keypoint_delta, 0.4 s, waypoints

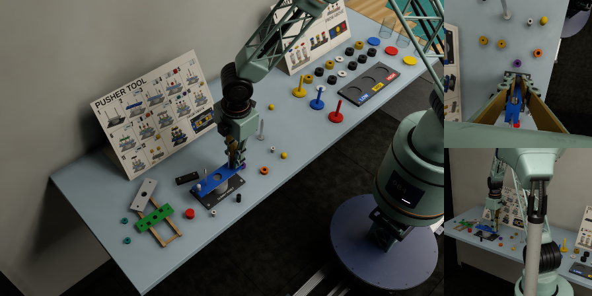R 41 1107 876, 1 100 0, 66 0 -75, 14. Base. Camera 1197, 0 77 64, 100 0 0

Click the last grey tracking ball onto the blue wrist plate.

R500503500507500487489500509 B500500500
